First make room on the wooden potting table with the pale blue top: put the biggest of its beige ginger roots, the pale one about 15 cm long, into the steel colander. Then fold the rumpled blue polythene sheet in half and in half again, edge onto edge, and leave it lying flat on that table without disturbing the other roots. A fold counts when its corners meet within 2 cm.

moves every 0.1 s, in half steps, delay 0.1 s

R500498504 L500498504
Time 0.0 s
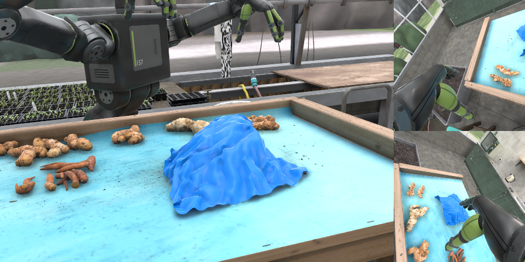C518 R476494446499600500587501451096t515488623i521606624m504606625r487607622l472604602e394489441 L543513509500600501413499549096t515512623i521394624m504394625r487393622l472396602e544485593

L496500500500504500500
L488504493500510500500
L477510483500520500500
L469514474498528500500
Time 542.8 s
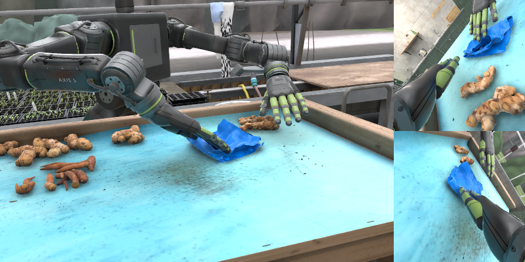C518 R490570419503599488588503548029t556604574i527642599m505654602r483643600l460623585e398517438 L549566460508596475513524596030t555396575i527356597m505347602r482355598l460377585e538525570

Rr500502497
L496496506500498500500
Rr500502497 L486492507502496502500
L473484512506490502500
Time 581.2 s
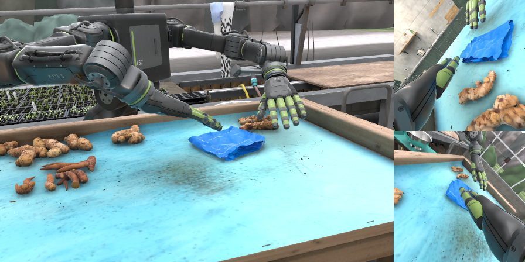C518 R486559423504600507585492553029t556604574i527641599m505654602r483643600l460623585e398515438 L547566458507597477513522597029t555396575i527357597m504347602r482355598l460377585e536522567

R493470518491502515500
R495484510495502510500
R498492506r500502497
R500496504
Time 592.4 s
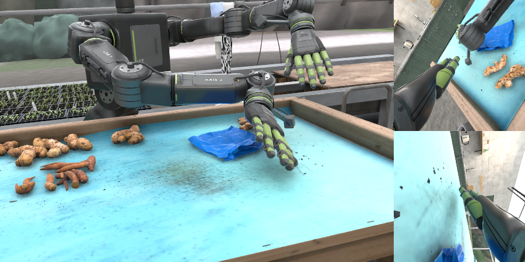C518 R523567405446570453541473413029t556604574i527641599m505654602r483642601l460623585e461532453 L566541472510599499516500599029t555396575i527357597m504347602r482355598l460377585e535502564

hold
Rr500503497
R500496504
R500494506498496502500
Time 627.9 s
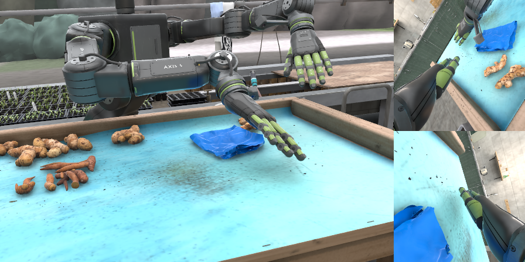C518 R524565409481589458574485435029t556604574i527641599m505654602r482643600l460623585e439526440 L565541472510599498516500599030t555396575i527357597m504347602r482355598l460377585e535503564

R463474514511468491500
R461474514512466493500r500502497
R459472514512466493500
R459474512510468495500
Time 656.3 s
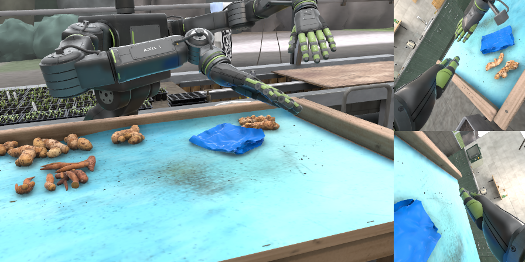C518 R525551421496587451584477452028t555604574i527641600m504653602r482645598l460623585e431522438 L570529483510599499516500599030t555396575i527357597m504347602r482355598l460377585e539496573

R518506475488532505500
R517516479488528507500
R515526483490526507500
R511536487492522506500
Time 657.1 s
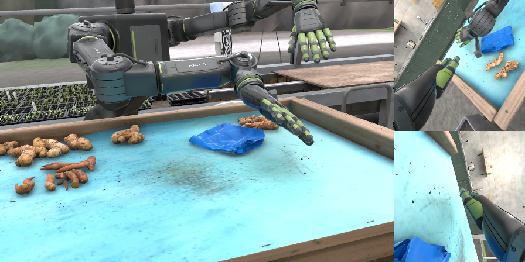C518 R531561412469578446563474426028t555604574i527641600m504653602r482645598l460623585e453527446 L570529483510599499516500599030t555396575i527357597m504347602r482355598l460377585e539496573

hold
hold
R498496502
hold
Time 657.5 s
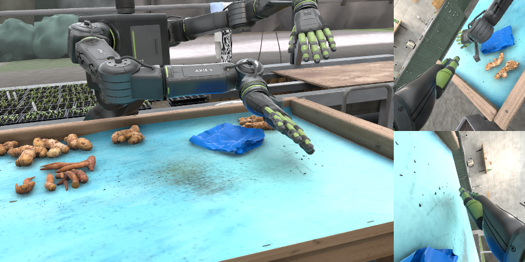C518 R532564411466578447560474424028t555604574i527641600m504653602r482645598l460623585e455529448 L570529483510599499516500599030t555396575i527357597m504347602r482355598l460377585e539496573

hold
hold
R500496502
hold
R500496502
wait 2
R494496506498504504500
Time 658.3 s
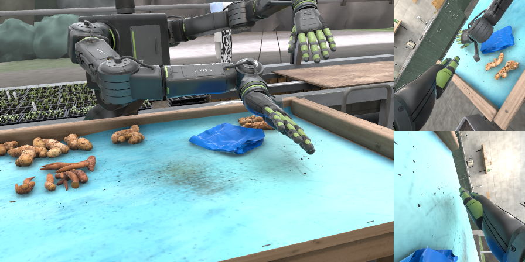C518 R532564411466578447560474425028t555604574i527641600m504653602r482645598l460623585e455529448 L570529483510599499516500599030t555396575i527357597m504347602r482355598l460377585e539496573

R487494509498508506500
R485494511498510508500
R483492511495510510500
R481492511495510510500
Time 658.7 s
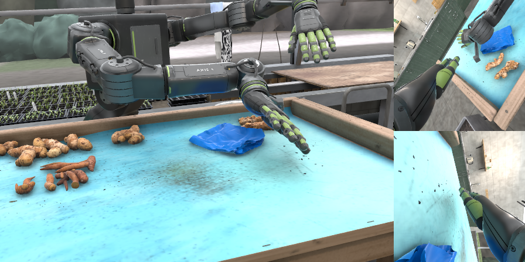C518 R529563412461576447558475422028t555604574i527641600m504653602r482645598l460623585e456528448 L570529483510599499516500599030t555396575i527357597m504347602r482355598l460377585e539496573

R481494513495512510500e514492507
R481494513495512510500
R481492511497512510500
R481494511497512510500
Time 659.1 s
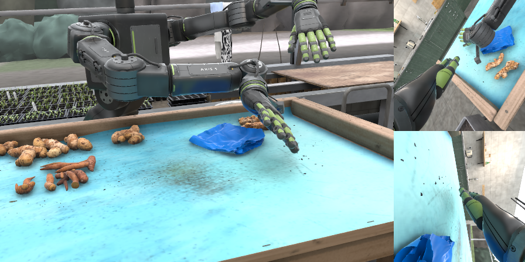C518 R525562414452571448553476419029t555604574i527641600m504653602r482645598l460623585e458527449 L570529483510599498516500599030t555396575i527357597m504347602r482355598l460377585e539496573

R481494513495512510500
R481492513495512510500
R481492511496512508500
R483494509498510508500
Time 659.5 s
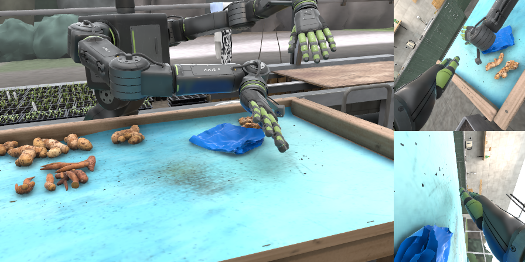C518 R521561416442565451547477415029t555604574i527641600m504653602r482645598l460623585e460527451 L570529483510599499516500599030t555396575i527357597m504347602r482355598l460377585e539496573

R485496509498508508500
hold
R498496504500502502500
hold
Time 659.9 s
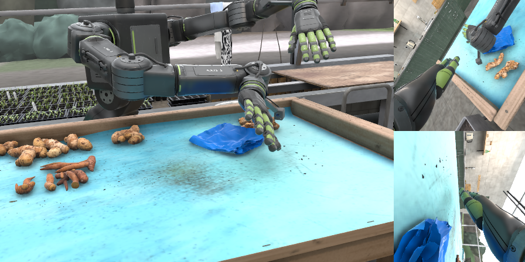C518 R518560417437562453543478413029t555604574i527641600m504653602r482645598l460623585e461527451 L570529483510599499516500599030t555396575i527357597m504347602r482355598l460377585e539496573

hold
R494498504500504500500e508494502
R492498508500508500500e512482503
R491500510500512502500e522460505
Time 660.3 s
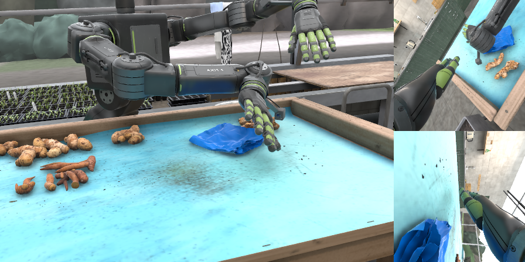C518 R518561417436562455542478412029t555604574i527641600m504653602r482645598l460623585e462527452 L570529483510599499516500599030t555396575i527357597m504347602r482355598l460377585e539496573

R487500509502516502500e528438508
R484496507502518500500e522446507
R484496505500518500500e521466511
R486500505500516502500e519482513
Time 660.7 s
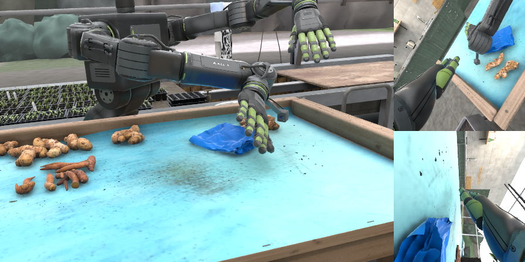C518 R515561418430561462532479408029t555604574i527641600m504653602r482645598l460623585e466516452 L570529483510599498516500599030t555396575i527357597m504347602r482355598l460377585e539496573

R490496505500512500500e517484511
R494498506502506500500e512496507
hold
hold
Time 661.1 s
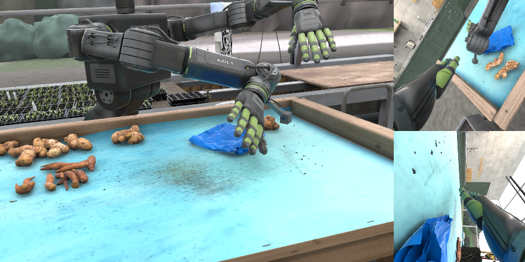C518 R512561419427561469523479405029t555604574i527641600m504653602r482645598l460623585e468513454 L570529483510599499516500599030t555396575i527357597m504347602r482355598l460377585e539496573

hold
R504490496500496498500
R509480490500490494500
R515470483503482490500
R519464479503476488500
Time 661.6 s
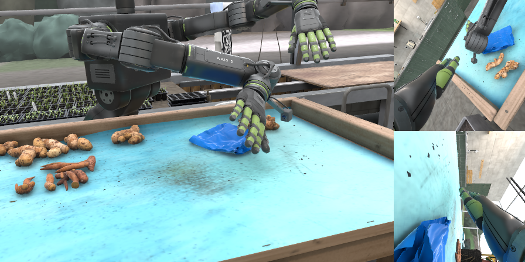C518 R514559418429562467526480406029t555604574i527641600m504653602r482645598l460623585e467512453 L570529483510599499516500599030t555396575i527357597m504347602r482355598l460377585e539496573

R517464479505474488500
R513470483507472486500
R505478488511470487500
R496482494511468487500
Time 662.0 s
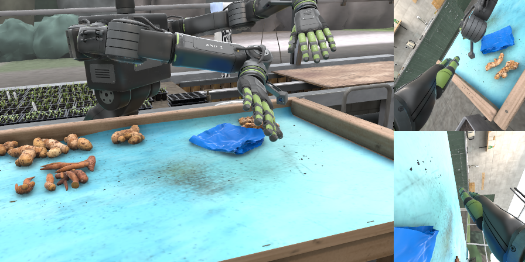C518 R518553413442569457542481411029t555604574i527641600m504653602r482645598l460623585e460507448 L570529483510599498516500599030t555396575i527357597m504347602r482355598l460377585e539496573

R488490497511470487500
R486494501513470487500e437486474
R486496503515470489500e433492476
R484496505515470489500e435498480
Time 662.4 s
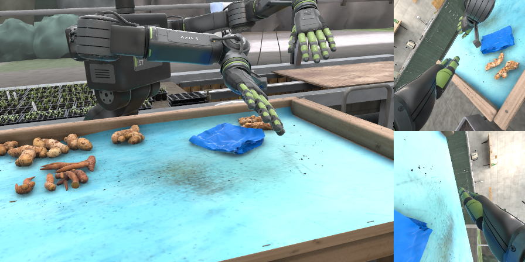C518 R517552411459578453560484422029t555604574i527642600m504653602r482645598l460623585e446504441 L570529483510599499516500599030t555396575i527357597m504347602r482355598l460377585e539496573

R484498503513470489500
R482500503513472489500
R484492503515472487500
R482498503515470489500
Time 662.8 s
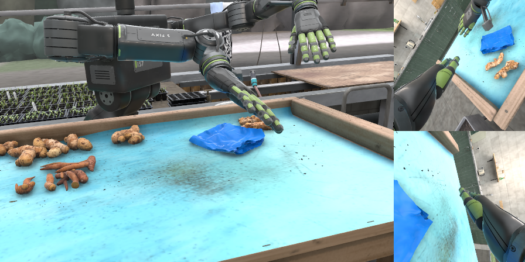C518 R515552412476585454575486435029t555604574i527642600m504653602r482645598l460623585e431504437 L570529483510599499516500599030t555396575i527357597m504347602r482355598l460377585e539497572

R484498503513470489500i500503497
R484498503513470489500 L498500504
R482500503515470489500 L492506502500500498500
R478500501515470491500i500501499 L484512499502502494500
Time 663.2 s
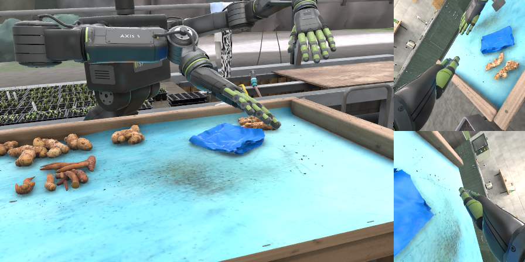C518 R512553412493591460587486452030t555604574i527644597m504653602r482645598l460623585e417506436 L570529483510599498516500599030t555396575i527357597m504347602r482355598l460377585e539497573

R474500500514470493500 L468524496505504490500
R468500502514470493500 L456534491505504488500
R460500502514470495500i500501499 L448540491505504486500
R454500499514468499500e451498513 L447540489505504486500e502504500
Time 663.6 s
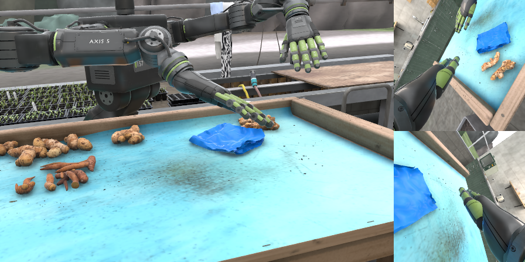C518 R507554412506595470595485471030t555604574i527645596m504653602r482645598l460623585e404508437 L564534481517599501518496598030t555396575i527357597m504347602r482355598l460377585e540498574

R448502499514468501500 L449542489505504486500e498502492
R444502499514468503500 L453542487505504488500e493502486
R442506501514468505500 L461540488504504492500
R444504501514468503500 L469528488502502494500
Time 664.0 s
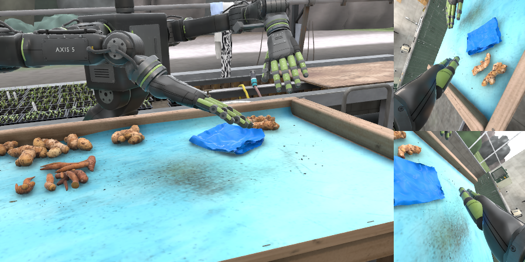C518 R496555412511598483599487493031t555604574i527645595m504653602r482645598l460623585e393508439 L554544478526596505520490597030t555396575i527357597m504347602r482355598l460377585e540499574

R446508503514468503500 L479524491
R450514505514468505500 L483524491500502498500
R463520510512472503500 L485526491
R475528513510478503500 L487526489
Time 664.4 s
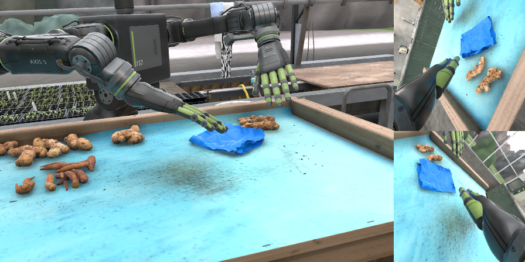C518 R485557412512599496598489515031t555604574i527645595m504653602r482645598l460623585e388509441 L549550475529595506521488597030t555396575i527357597m504347602r482355598l460377585e539501571

R489534513506484502500 L487526489
R501536514504490502500 L485524489
R505532514504494502500 L489520489
R503524512502496500500 L490516493
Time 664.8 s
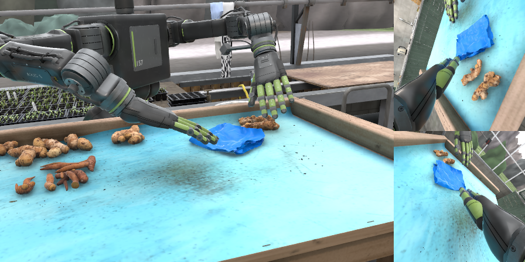C518 R482564414510599502596489527031t555604574i527645595m504653602r482645598l460623585e389510440 L546556472530595506521487597030t555396575i527357597m504347602r482355598l460377585e538504568

R502512508 L494508498
hold
R500496504500500500500
hold
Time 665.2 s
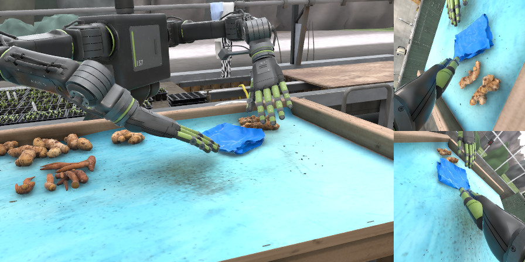C518 R482568416510599504595489529031t555604574i527645595m504653602r482645598l460623585e390511440 L545558470529595506521487597030t555396575i527357597m504347602r482355598l460377585e537506566

hold
R502502504
R504508508500500498500
R503514510500500496500
R503516510500500496500
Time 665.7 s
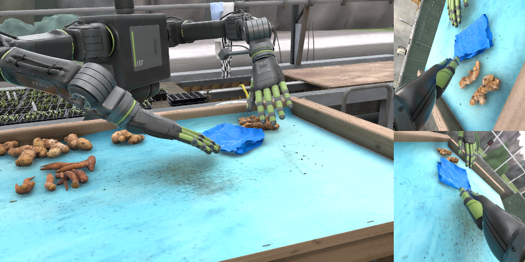C518 R483570416511599504595488529031t555604574i527645595m504653602r482645598l460623585e390511440 L545558470529595506521487597030t555396575i527357597m504347602r482355598l460377585e537506566

R505514512
R507510512500500498500
R507506512500500498500
R507504512
